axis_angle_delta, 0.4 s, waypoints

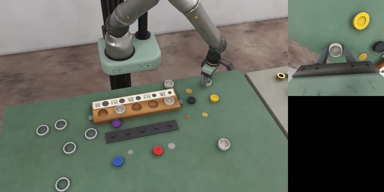R 309 401 23, 0 0 -100, 66 -75 0, 52. Base. Camera 1066 -98 919, -62 14 -77, 22 98 0

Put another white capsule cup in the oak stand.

position: 0.0 0.0 1.0; rotation: 0.69 -0.69 0.22 0.1; gripper: 3.4
